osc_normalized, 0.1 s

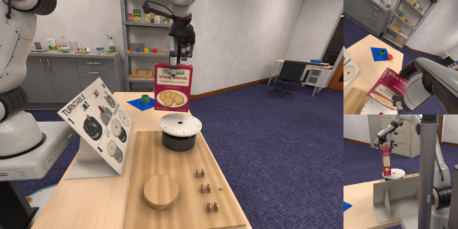R 660 145 1079, 0 0 -100, 19 98 0, 54, tips 22 28 177, 34 103 178, 9 104 178, -14 61 79, -31 60 72. Base. Camera 561 -543 1208, 13 89 -45, 99 -12 5

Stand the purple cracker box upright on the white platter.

[0.029, -0.060, 0.002, 0.000, -0.006, -0.025, 0.43, 0.000, 0.000, 0.000, 0.000, 0.000, 0.000, 0.000, 0.000, 0.000, 0.000, 0.000, 0.000, 0.000, 0.000, 0.000, 0.000, 0.000, 0.000]
